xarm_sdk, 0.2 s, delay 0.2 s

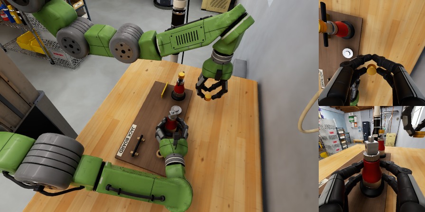R 507 41 64, -12 98 -19, 99 12 0, 26, tips 18 -21 146, 18 21 146, -18 29 146, -18 -29 145. L 635 145 144, 1 0 -100, 100 -6 1, 0, tips 19 6 146, 18 -7 146, -18 -20 147, -18 19 147. Base. Camera 488 -290 589, -5 61 -79, 99 11 2
right.set_servo_cartesian([507.2, 40.5, 64.0, 179.0, -79.3, 97.8])
right.set_gripper_position(176)
right.move_thumb(18.2, -20.8, 145.7)
right.move_index(18.4, 21.4, 146.1)
right.move_middle(-18.4, 28.6, 145.6)
right.move_ring(-18.4, -28.9, 145.5)
left.set_servo_cartesian([635.0, 144.7, 144.3, 179.7, 0.0, 86.7])
left.set_gripper_position(0)
left.move_thumb(18.5, 6.2, 146.0)
left.move_index(18.4, -6.7, 145.9)
left.move_middle(-18.4, -19.6, 146.5)
left.move_ring(-18.4, 19.4, 146.6)
base.move(0.0, 0.0, 0.0)

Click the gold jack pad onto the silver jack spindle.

right.set_servo_cartesian([508.8, 40.8, 64.3, 178.0, -79.6, 98.7])
right.set_gripper_position(76)
right.move_thumb(18.7, -7.4, 140.8)
right.move_index(19.4, 6.3, 141.1)
right.move_middle(-17.4, 12.4, 141.6)
right.move_ring(-17.4, -9.1, 139.9)
left.set_servo_cartesian([592.0, 95.0, 159.3, 180.0, -0.2, 95.5])
left.move_thumb(18.5, 3.0, 144.5)
left.move_index(18.4, -3.0, 144.3)
left.move_middle(-18.4, -15.5, 145.3)
left.move_ring(-18.4, 15.3, 145.4)
base.move(0.0, -0.1, 0.0)
